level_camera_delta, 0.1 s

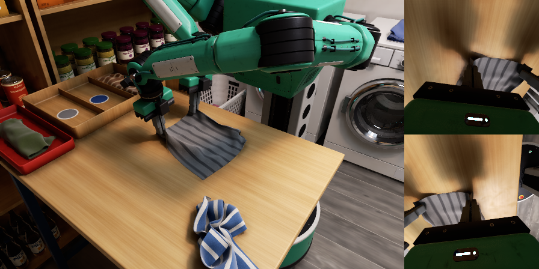R -33 511 866, -9 99 -10, 66 13 74, 3. L -131 513 751, 9 99 10, 66 -14 74, 3. Base. Camera 551, 0 58 81, 100 1 0

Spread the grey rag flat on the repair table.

R499501500501500500501 L499501500500500500501 B500500500
